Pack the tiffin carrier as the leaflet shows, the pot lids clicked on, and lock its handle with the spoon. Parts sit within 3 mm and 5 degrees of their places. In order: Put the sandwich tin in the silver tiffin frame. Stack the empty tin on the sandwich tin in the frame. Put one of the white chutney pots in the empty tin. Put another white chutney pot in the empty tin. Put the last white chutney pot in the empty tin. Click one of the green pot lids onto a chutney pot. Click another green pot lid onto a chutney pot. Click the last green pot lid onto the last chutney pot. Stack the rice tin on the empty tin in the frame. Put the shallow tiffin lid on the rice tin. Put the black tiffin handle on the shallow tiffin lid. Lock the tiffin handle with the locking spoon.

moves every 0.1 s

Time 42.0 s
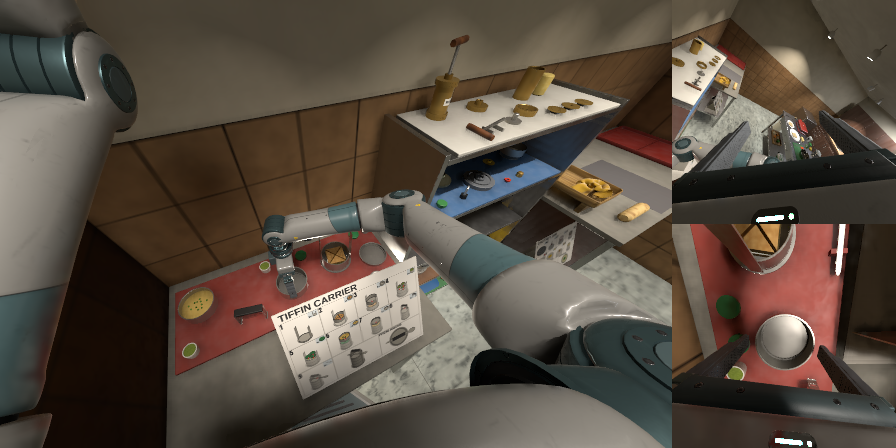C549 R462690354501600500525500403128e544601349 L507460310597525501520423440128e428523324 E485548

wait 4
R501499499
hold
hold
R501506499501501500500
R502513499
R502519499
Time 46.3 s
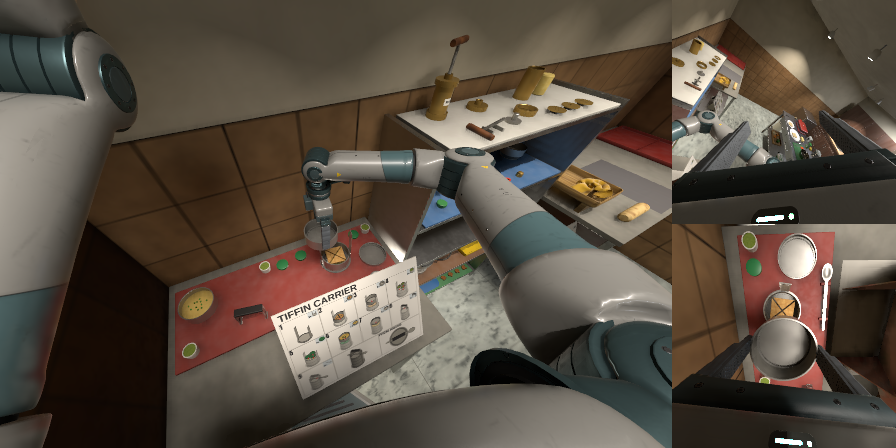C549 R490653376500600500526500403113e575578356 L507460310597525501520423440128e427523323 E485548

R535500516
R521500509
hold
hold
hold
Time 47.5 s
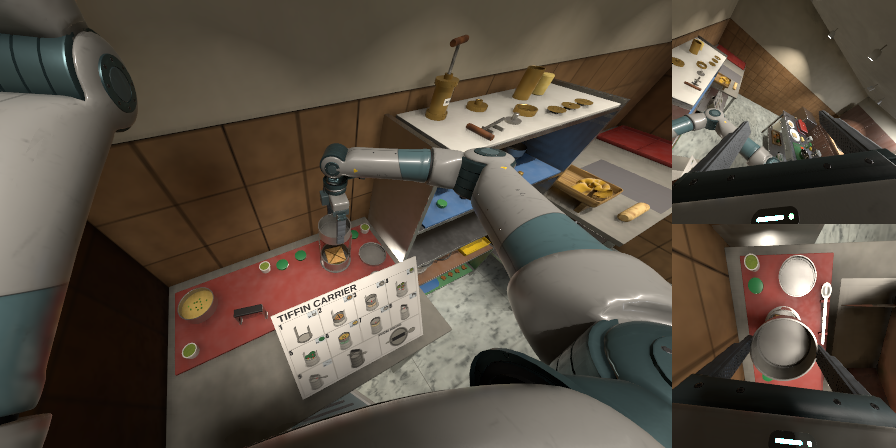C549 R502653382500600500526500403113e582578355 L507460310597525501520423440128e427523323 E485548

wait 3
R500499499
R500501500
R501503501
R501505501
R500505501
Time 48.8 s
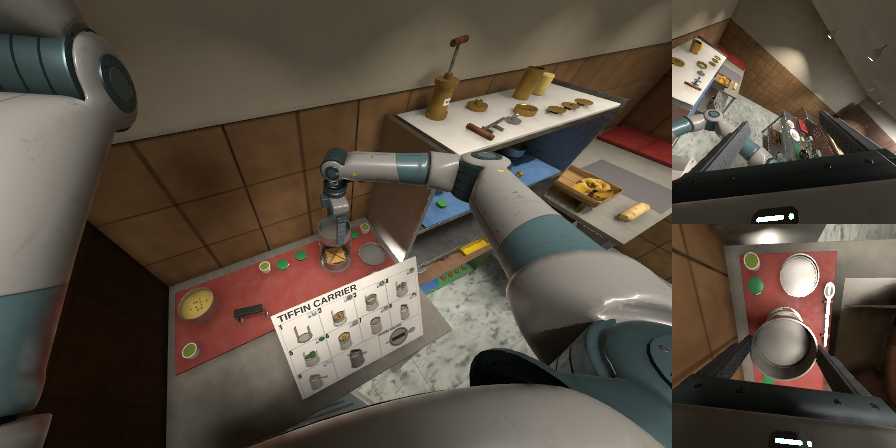C549 R502657383500600500526500403113e582580354 L507460310597525501520423440128e427523323 E485548

R500506498
R500506498
R500506499
R500498499
R500498499
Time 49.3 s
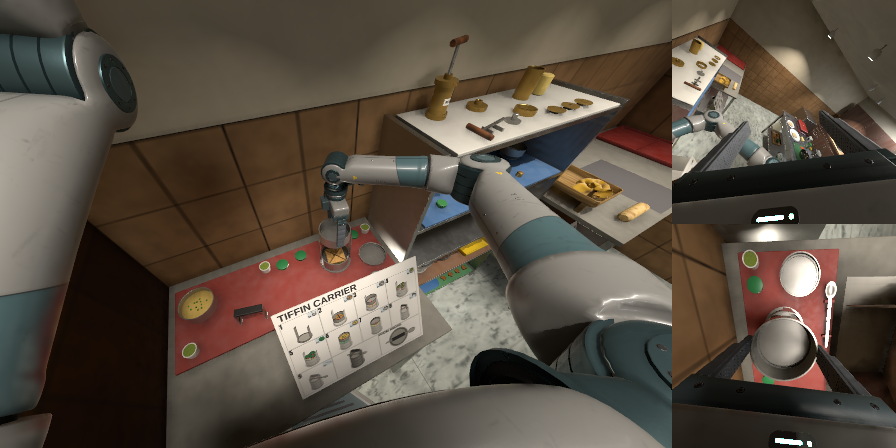C549 R502659383500600500526500403113e582581354 L507460310597525501520423440128e427523324 E485548

hold
hold
hold
hold
hold
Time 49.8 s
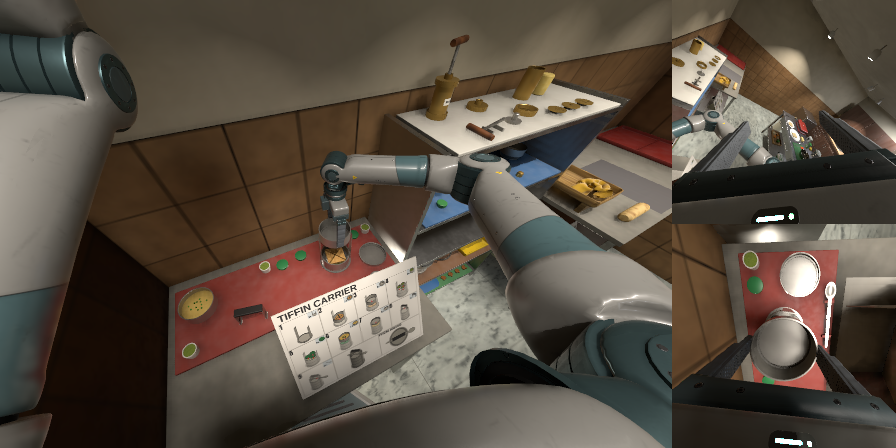C549 R502659383500600500526500403113e582581354 L507460310597525501520423440128e427523323 E485548

hold
R500498499500501499500
hold
R501498499501500498500
R501498498501500498500
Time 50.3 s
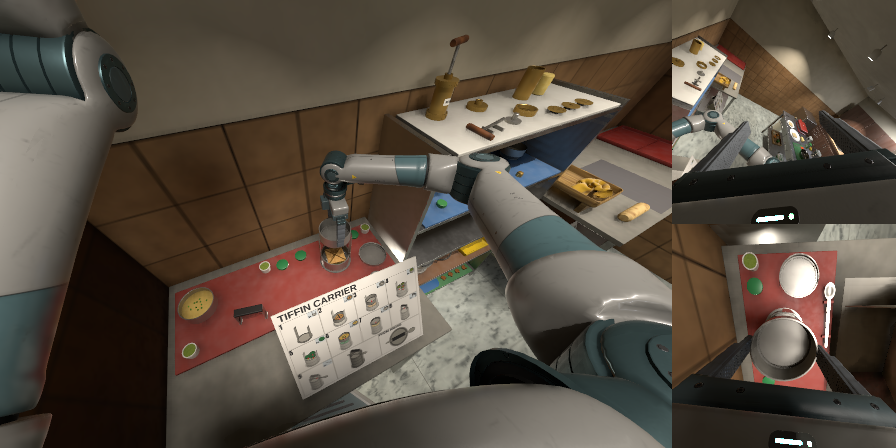C549 R502659383501600500525500403113e581580354 L507460310597525501520423440128e427523323 E485548

hold
R500498499
R500498499500500499500
hold
R499499499
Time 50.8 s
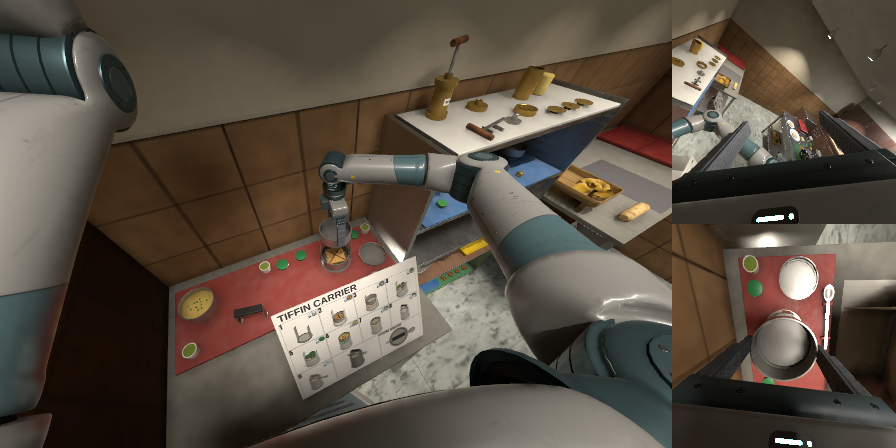C549 R503659383503600501525500403113e580580355 L507460310597525501520423440128e427523323 E485548

R499500498
R499501498
R500502498
R500503498
R500503499
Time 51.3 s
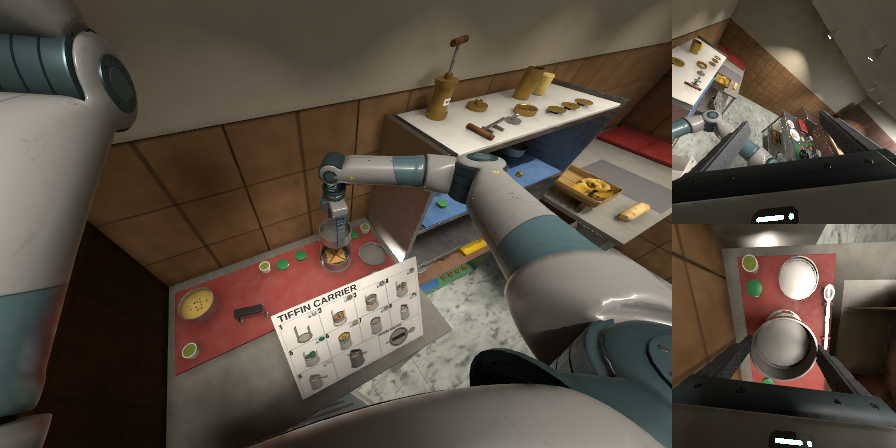C549 R503660383503600501525500403113e580581355 L507460310597525501520423440128e427523323 E485548

R499504499
R499504499
R499504498
R499504498
R500503498
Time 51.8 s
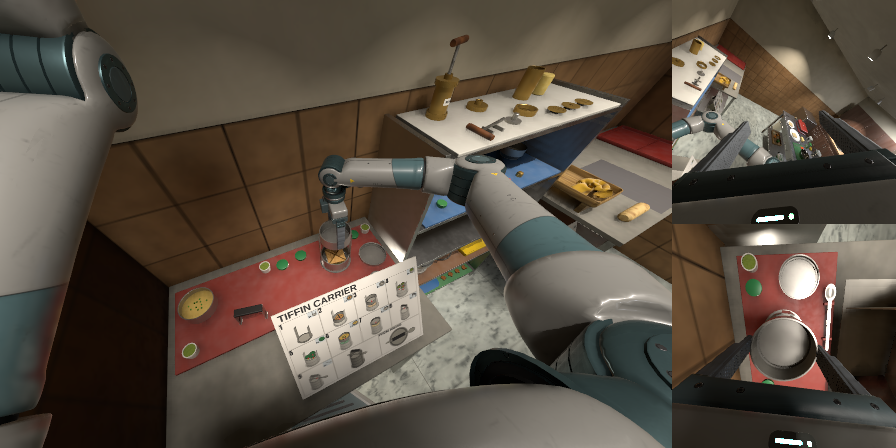C549 R503662383503600501525500403113e580582354 L507460310597525501520423440128e427523323 E485548

hold
R500500499
hold
hold
hold
R500503498
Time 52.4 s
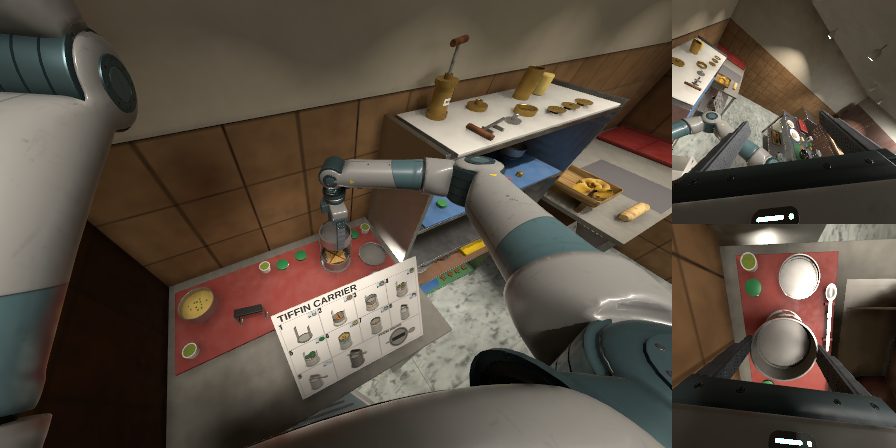C549 R503663383503600501525500403113e580582354 L507460310597525501520423440128e427523323 E485548

R500509498
R500516498
R500521499
R500524499
R500525499501500500500
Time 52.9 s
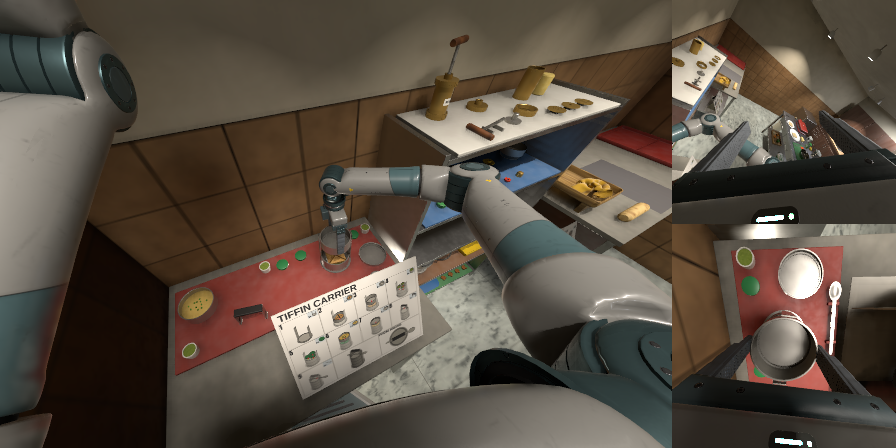C549 R503671383503600501525500403113e579586353 L507460310597525501520423440128e427523323 E485548

R500526497
R500525497
R500520498
R500515498
R499509499
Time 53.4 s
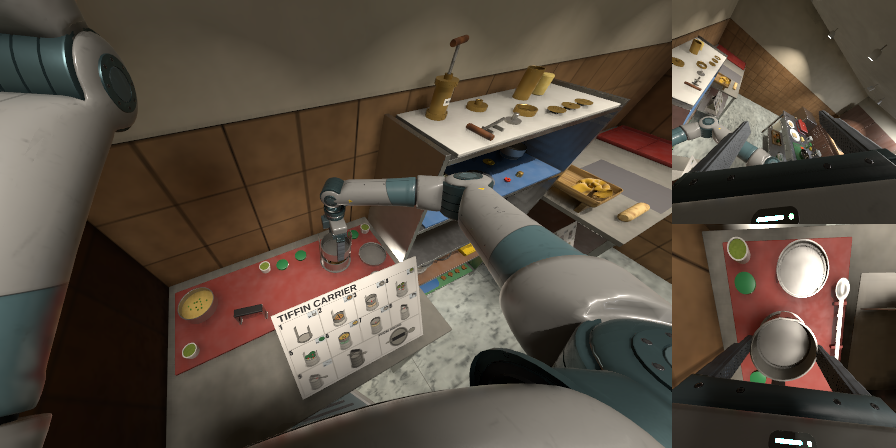C549 R503680383503600501525500403113e578591352 L507460310597525501520423440128e427523323 E485548

hold
hold
hold
R500498499
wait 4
R499499499
R499500499
R499502499
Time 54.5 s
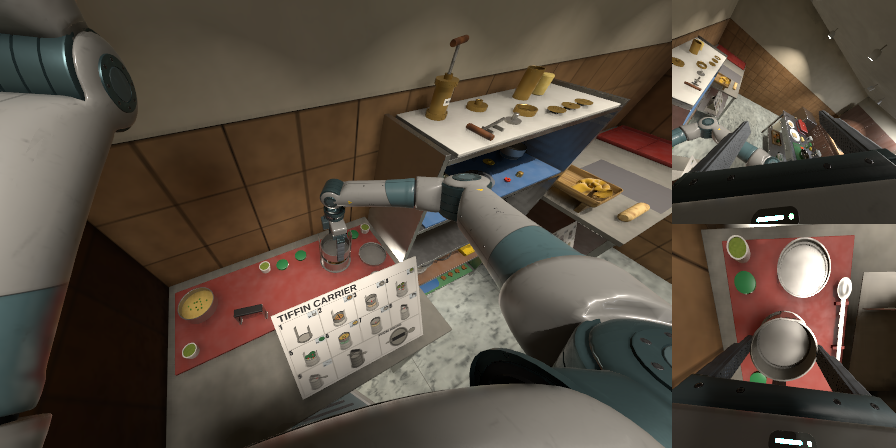C549 R503681383503600501525500403113e577592352 L507460310597525501520423440128e427523323 E485548

R500503499
R500503499
R500502499
R499502499
R499502499
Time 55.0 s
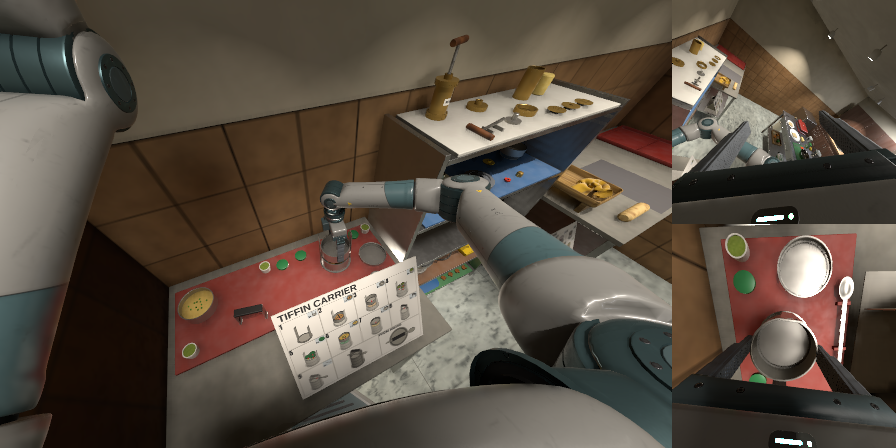C549 R503683383503600501525500403113e577593352 L507460310597525501520423440128e427523323 E485548

R499503498
R500503498
R500503498
R500502499
R500502499
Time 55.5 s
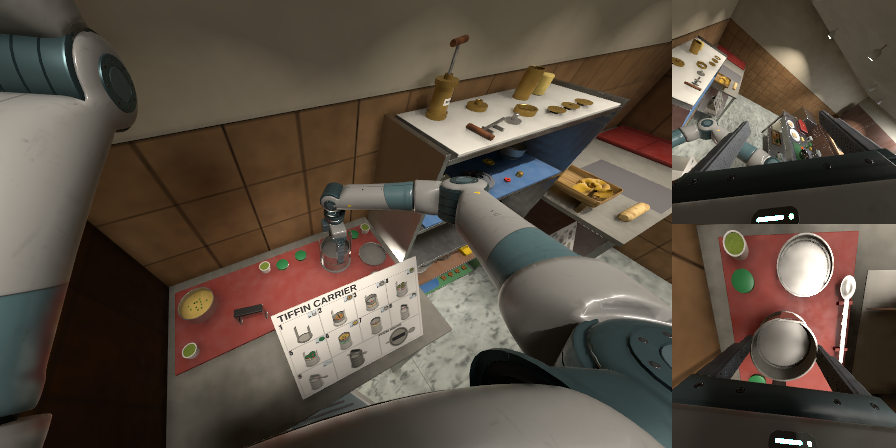C549 R503685383503600501525500403113e577594351 L507460310597525501520423440128e427523323 E485548

R500502499
R500503499
R499503499
R500503499
R500502499
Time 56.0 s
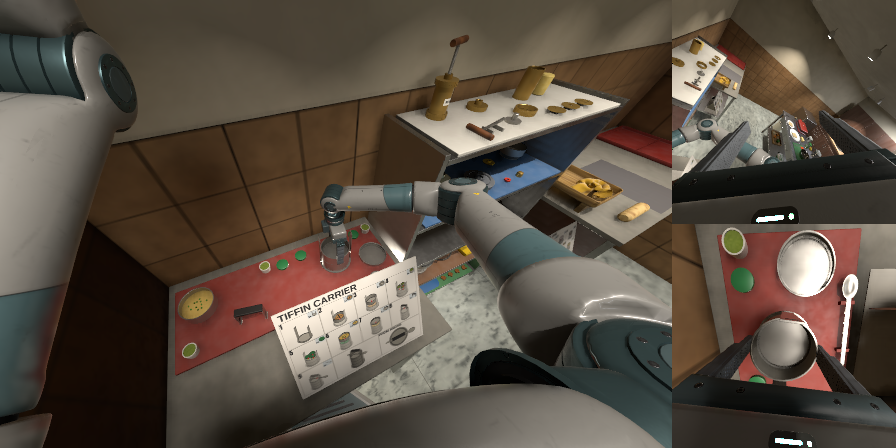C549 R502686383503600501525501403113e576594351 L507460310597525501520423440128e427523324 E485548

R500502498
hold
R500502498
R500499499500500500500
hold
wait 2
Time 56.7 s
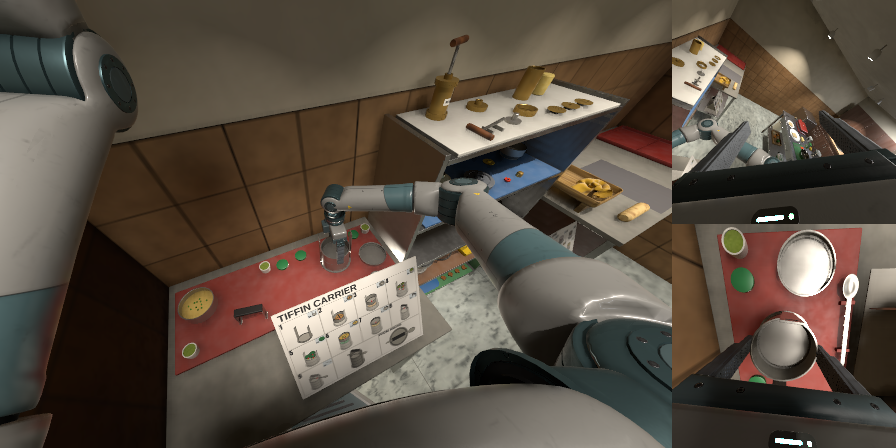C549 R503686383503600501525501403113e577594351 L507460310597525501520423440128e427524324 E485548

hold
hold
R500499498500500499515
hold
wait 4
R499489499
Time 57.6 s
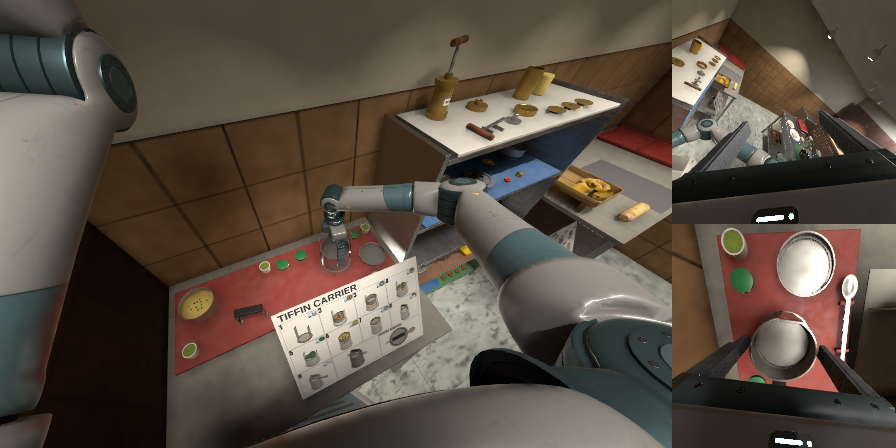C549 R503686383503600501525500403128e576594351 L507460310597525501520423440128e427523324 E485548

R498478499499500501500
R496466499499499502500
R492460498499499502500
R482460495500498502500
R472463492500498501500
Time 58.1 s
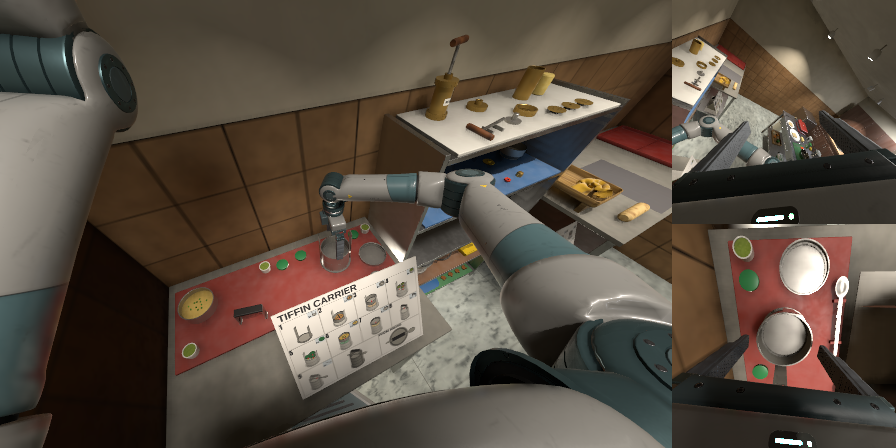C549 R500674383501600501526500403128e577589353 L507460310597525501520423440128e427523323 E485548

R468472490
R471480492500498500500
R480489494
hold
hold
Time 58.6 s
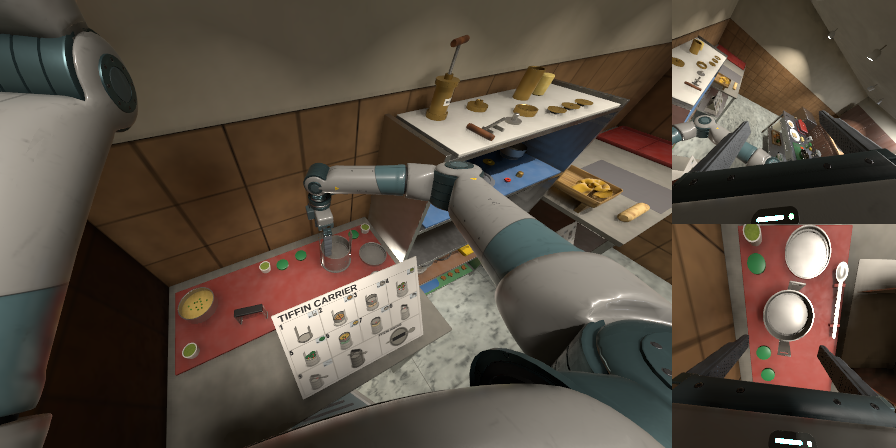C549 R490666380501600501528500404128e571586355 L507460310597525501520423440128e428523324 E485548

hold
hold
hold
hold
R491498497500499500460
R481496494500498500460
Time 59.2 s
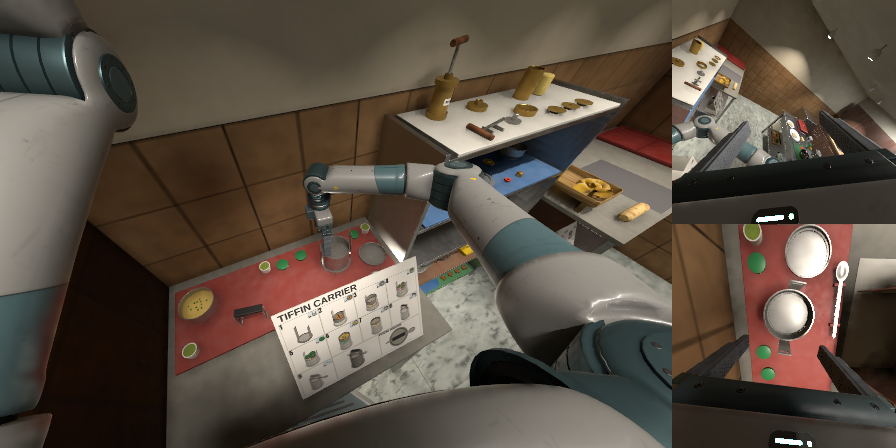C549 R490666380501600501528500404116e570586355 L507460310597525501520423440128e427523324 E485548

R467495492500496500460
R457495490500495500474
R449498490500493500500
R445500490500492500500
R443505491500491500500
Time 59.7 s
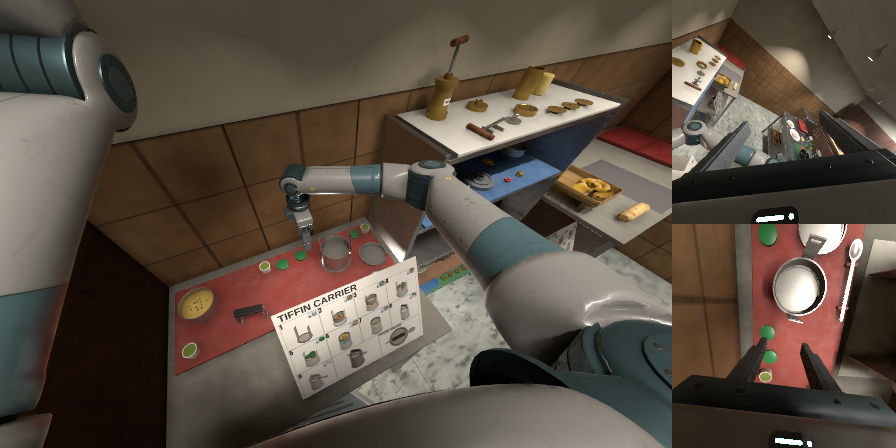C549 R475665378501600500535500406062e554586356 L507460310597525501520423440128e427523324 E485548

R442510492500491500500
R442516492501491500500
R444519492501491500500
R448522493501491500500
R453524494501491501500
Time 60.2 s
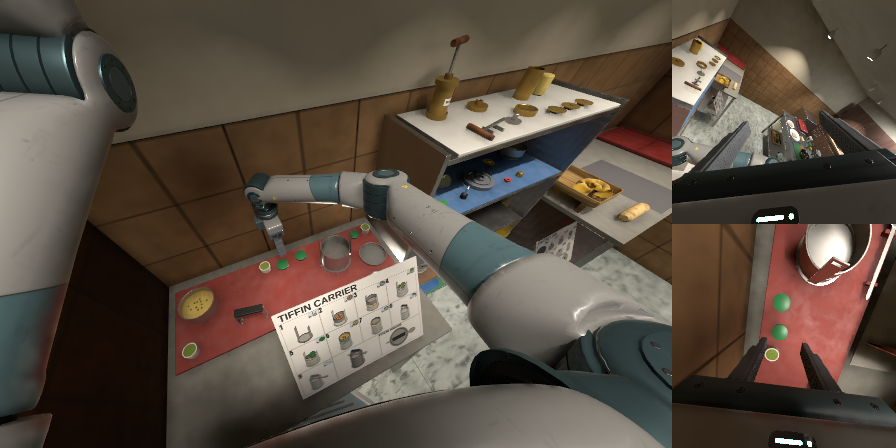C549 R449672375501600500548499412062e528589350 L507460310597525501520423440128e428523323 E485548

R460526494501491501500
R467528494501491501500
R476534495501493501500
R483539495501494501500
R490538496
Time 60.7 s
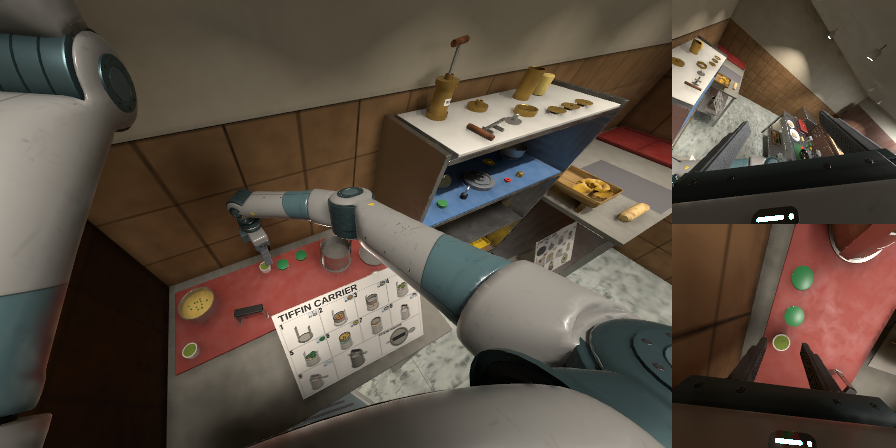C549 R435685373501600500558499418062e511595341 L507460310597525501520423440128e428523324 E485548

R494531497501497500500
R498519498
hold
hold
hold
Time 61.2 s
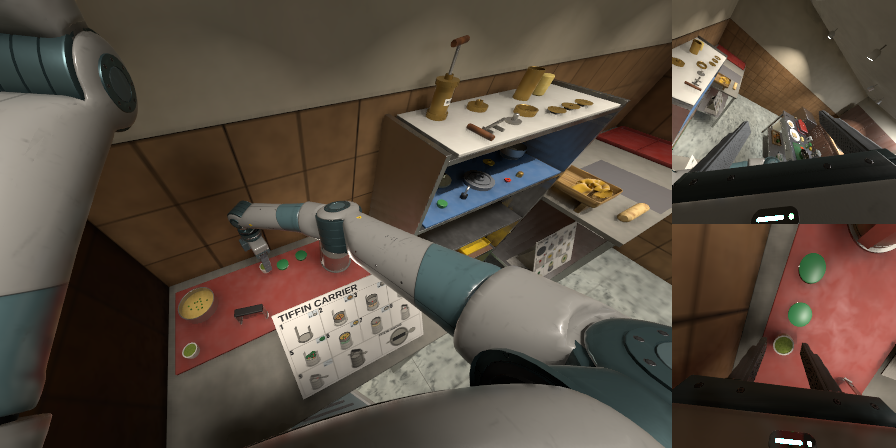C549 R433694372501600500560499420062e505599336 L507460310597525501520423440128e428523324 E485548

hold
hold
hold
R503498499
hold
hold
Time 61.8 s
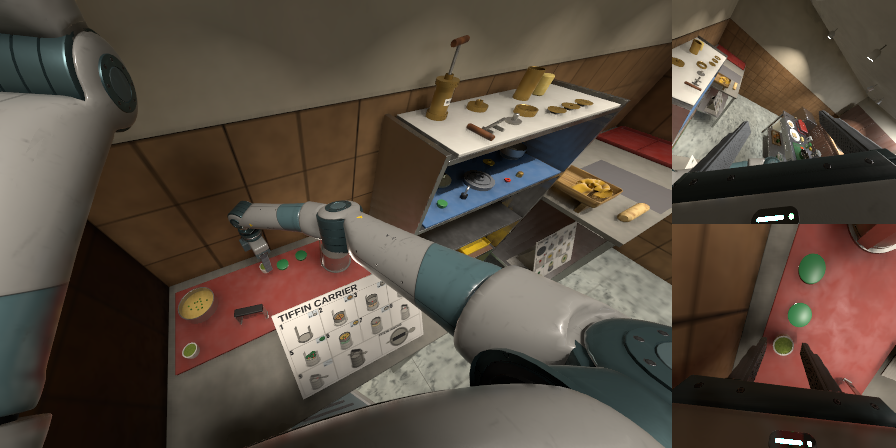C549 R433694372501600500560500420062e506599336 L507460310597525501520423440128e428523324 E485548

hold
R502503499
R501508499
R501514498
R501517498
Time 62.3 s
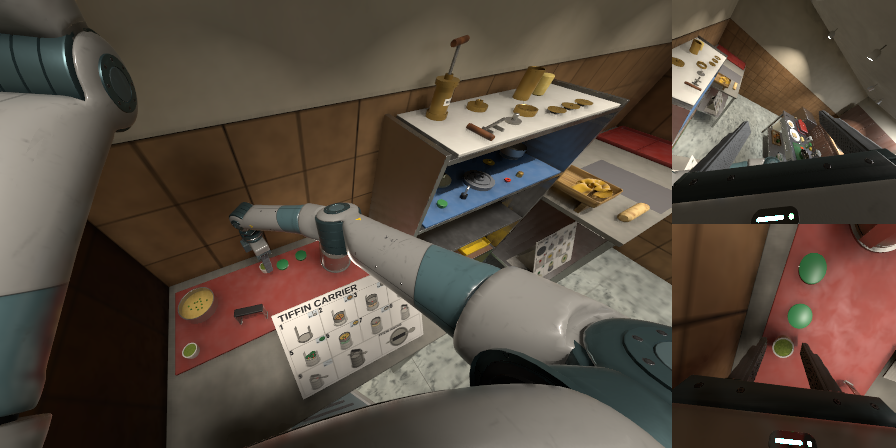C549 R434695373501600500560500420062e504600335 L507460310597525501520423440128e428523324 E485548

R501516498
R501513498
hold
hold
hold
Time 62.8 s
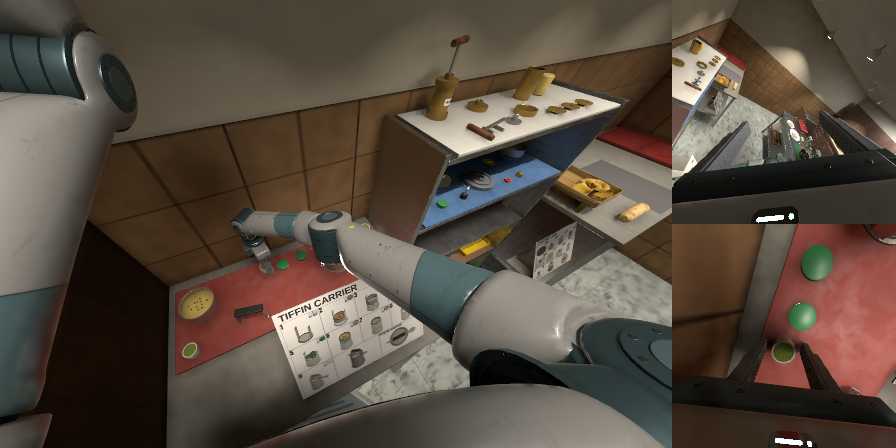C549 R433701372501600500560500420062e501602331 L507460310597525501520423440128e428523324 E485548

hold
R502499499500500501496
hold
R502499498500500500496
hold
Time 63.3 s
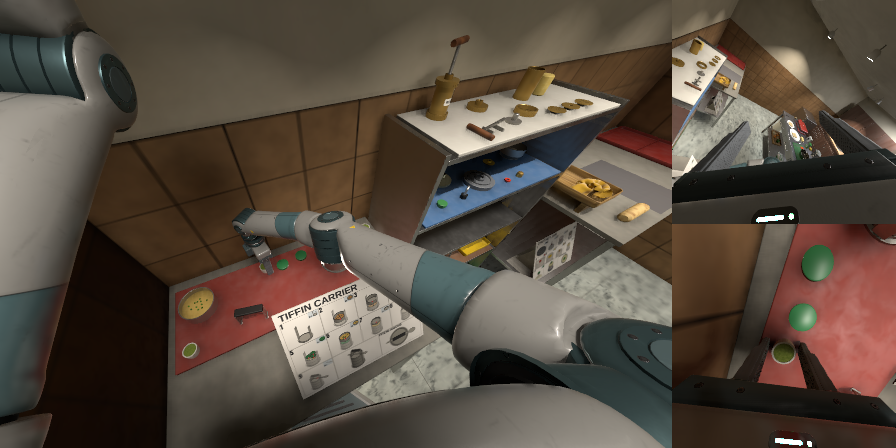C549 R433702373500600500560500420054e502602331 L507460310597525501520423440128e428523324 E485548

R501498498500500500496
hold
R502498499500500500496
hold
R502498498501500500496
